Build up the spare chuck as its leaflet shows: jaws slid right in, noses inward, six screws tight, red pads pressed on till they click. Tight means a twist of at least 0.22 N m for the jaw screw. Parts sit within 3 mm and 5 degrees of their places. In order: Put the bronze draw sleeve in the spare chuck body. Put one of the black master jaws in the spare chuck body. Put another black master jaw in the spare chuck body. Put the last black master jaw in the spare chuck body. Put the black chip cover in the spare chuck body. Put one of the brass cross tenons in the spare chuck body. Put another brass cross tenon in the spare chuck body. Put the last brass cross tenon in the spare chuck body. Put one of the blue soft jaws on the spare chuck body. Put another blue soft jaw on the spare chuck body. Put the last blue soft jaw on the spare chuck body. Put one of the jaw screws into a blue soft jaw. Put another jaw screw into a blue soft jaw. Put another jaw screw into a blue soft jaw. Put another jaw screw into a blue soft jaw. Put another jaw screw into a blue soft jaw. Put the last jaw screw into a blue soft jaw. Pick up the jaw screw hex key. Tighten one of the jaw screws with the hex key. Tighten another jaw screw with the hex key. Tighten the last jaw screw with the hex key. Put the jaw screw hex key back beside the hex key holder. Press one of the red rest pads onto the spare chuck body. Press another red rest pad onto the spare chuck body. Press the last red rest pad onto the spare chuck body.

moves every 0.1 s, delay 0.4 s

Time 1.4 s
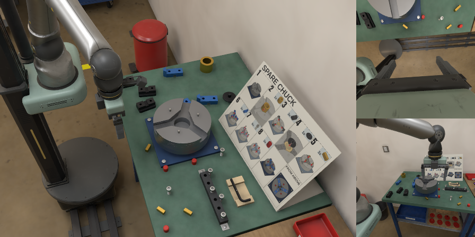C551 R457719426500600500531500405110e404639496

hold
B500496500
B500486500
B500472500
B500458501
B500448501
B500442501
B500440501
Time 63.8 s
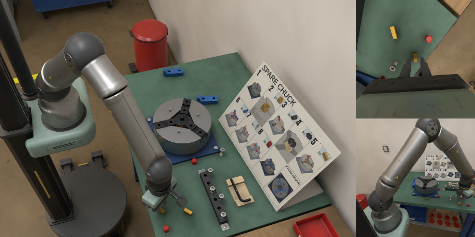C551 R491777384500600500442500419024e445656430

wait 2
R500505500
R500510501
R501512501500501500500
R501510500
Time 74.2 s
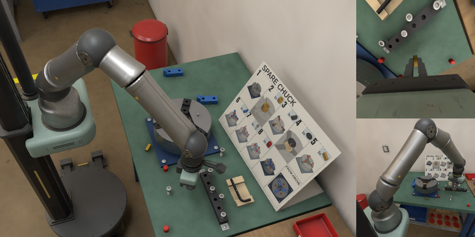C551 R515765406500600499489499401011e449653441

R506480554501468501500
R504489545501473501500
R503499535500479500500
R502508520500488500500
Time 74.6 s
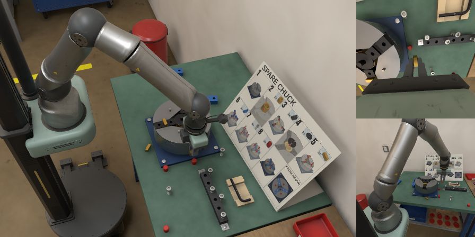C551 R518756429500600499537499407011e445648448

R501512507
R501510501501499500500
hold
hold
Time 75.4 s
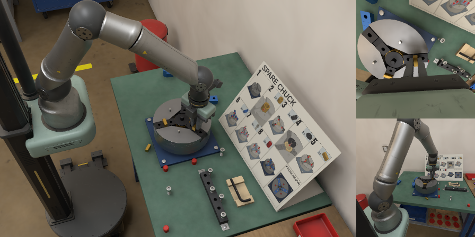C551 R520755451500600500574500433011e445646453

R500501500
R500503500
R500504500
R500505500
R499505500
R499504500
R500503500
hold
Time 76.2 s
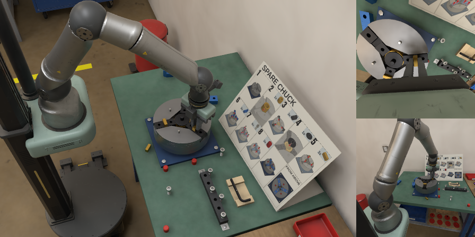C551 R520756451500600500574500433011e446647453

hold
hold
R500500500500500500511
hold
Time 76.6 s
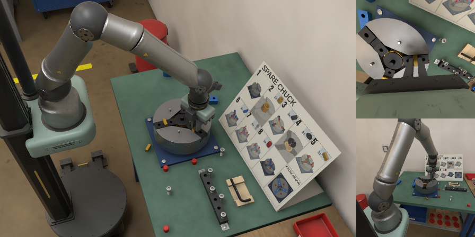C551 R520758451500600500574500433011e446647452

hold
hold
hold
hold
R500492500
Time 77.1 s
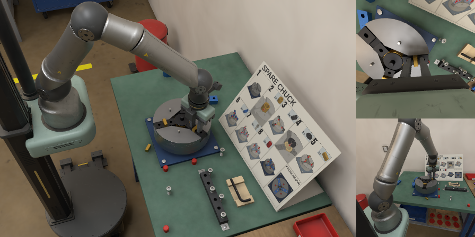C551 R520758451500600500574500433022e446647452

R498483500500499499500
R488476499502497497500
R476473497505495496500
R463477495509492494500
R453485495512489492497
R446488494514488491500
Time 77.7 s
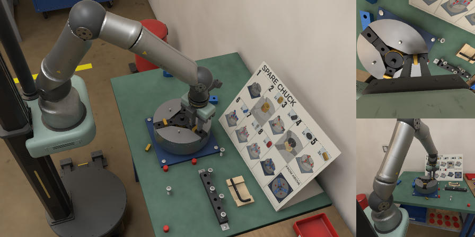C551 R519753451501600501575500434022e441644453

R444490494515488491500
R447501495515489492500
R454514496513490494500
R469528497509493497500
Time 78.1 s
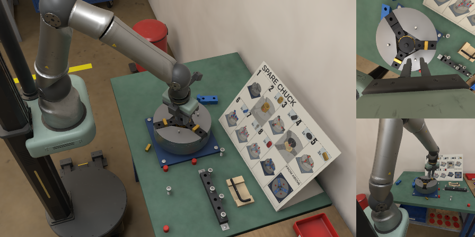C551 R502744449511598515583500445019e419635457

R483539498505496498500
R492543499
R497542499
R500540500e520516463
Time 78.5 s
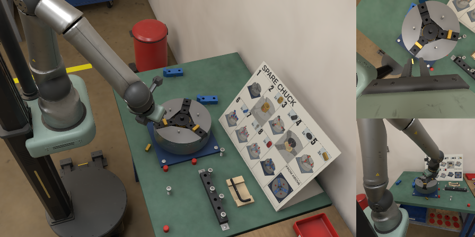C551 R482745447517592535590499457019e411633460

R500537500
R499527500
R500518500
R500508499
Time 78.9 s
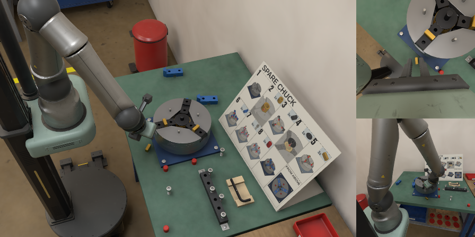C551 R477765447518590540592500460019e420640442

R500502499
R500500500
hold
hold
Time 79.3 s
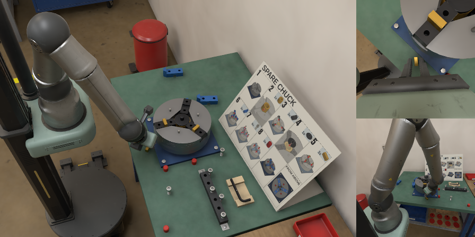C551 R477776447518590540592500460019e425644434

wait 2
R500505500
R500510501
R500511501
R500509500500499500500
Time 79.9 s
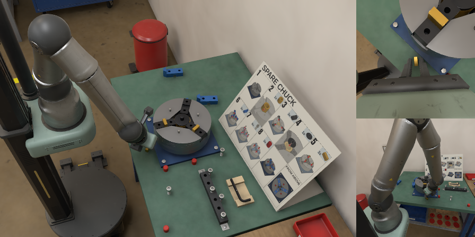C551 R477776446518590539592500460019e425644434

R500505500
R500502500
hold
hold
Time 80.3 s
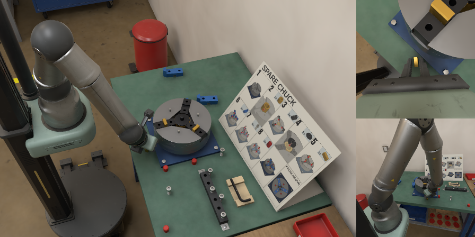C551 R477780447517590540592500461019e427647430

R500500500500500500481
hold
hold
hold
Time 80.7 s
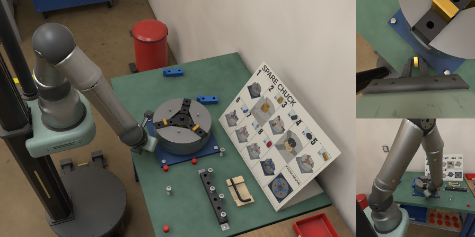C551 R477781447517590540592500461019e427647430

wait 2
R500492500
R500481500
R500466500
R501453500
R501444501500501500500
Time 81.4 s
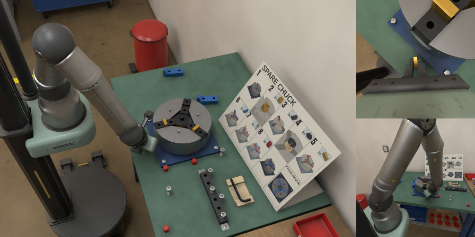C551 R477781447517590540592500461011e426646431

R504442504501505500500
R514448513501515500500
R525459522501526500500
R534478529501535500500
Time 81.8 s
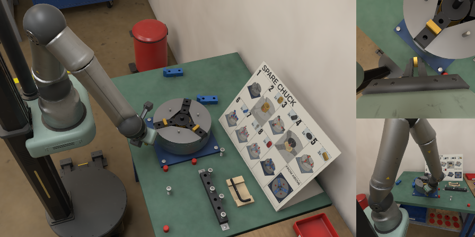C551 R477764447517590539592499461011e416637448

R536495531500539500500
R531503527500535500500
R524504522500528499500
R521504518500524499500
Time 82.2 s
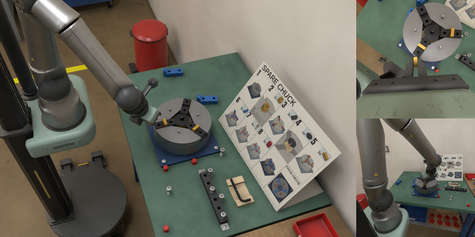C551 R485743454528590533577500436011e407632468

R519503516500522500500
R517502515500520500500
R516502514501519500500
R515503514501518500500
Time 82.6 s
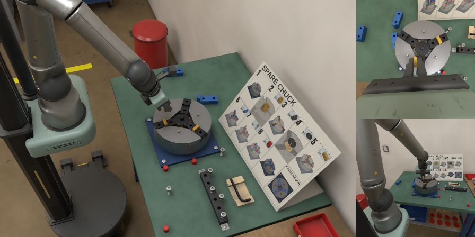C551 R497744464539590517541500409011e407632470

R514504513500517500500
R514508513500518499500e520503507
R514514513500518499500e526505511
R513517512500515499500e526506510
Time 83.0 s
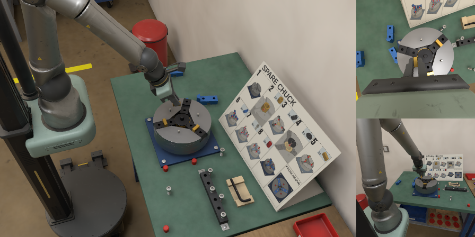C551 R505746471543590504508500400011e413633469

R507516506500508500500
R500510501
hold
R500501501
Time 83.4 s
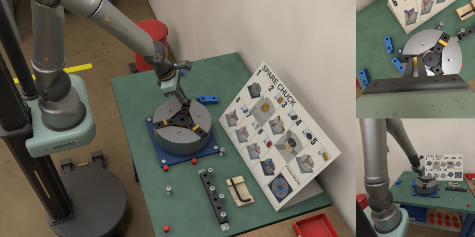C551 R512750477543590493483500401011e423635472

hold
R500500500
hold
hold
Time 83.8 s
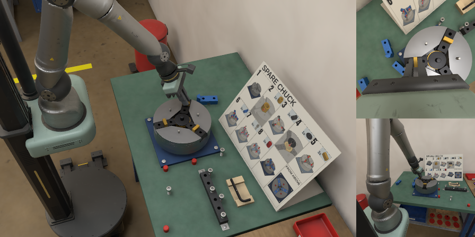C551 R512754478543590491479500402011e426636472

hold
R500501500
R499503499
R499504499
R500505500
R500505500
R500504500
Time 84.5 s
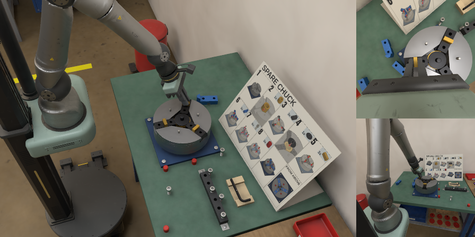C551 R512754478543590491479500402011e426636472

R500503500
hold
hold
R500501500500500500511
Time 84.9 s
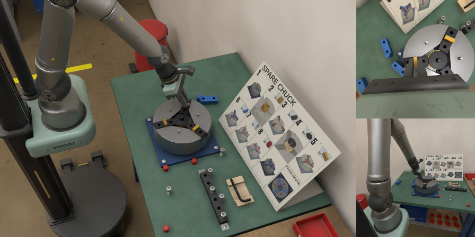C551 R512756477542590491479500402011e428636473

hold
hold
hold
hold
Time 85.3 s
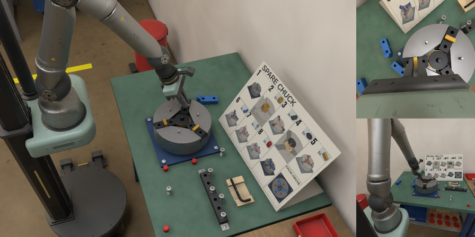C551 R512757477543590491479500402011e428636473

hold
R500492500
R499485502500503501518
R497483508501511504500
R496486516502520507532
R494487525504529510500
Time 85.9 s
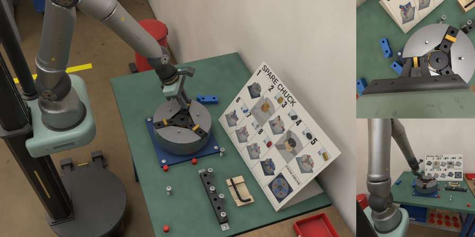C551 R512757477542590491479500402022e427636473

R492490531507535511525
R492501532508535511500
R493514529509533510505
R496528521507523506500
